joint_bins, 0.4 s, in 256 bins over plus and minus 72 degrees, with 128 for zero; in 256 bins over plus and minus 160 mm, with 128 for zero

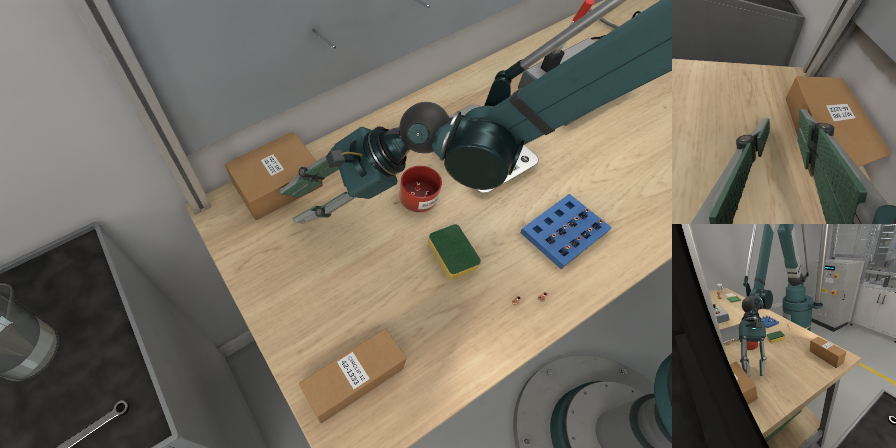R joints -32 36 148 29 48 120, 776 591 45, 37 66 -66, 93 -26 26, 50. Torso joints 180. Camera 275 771 800, 47 -24 -85, -52 -85 -5

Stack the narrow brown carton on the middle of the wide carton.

125 120 126 126 129 132 139 128
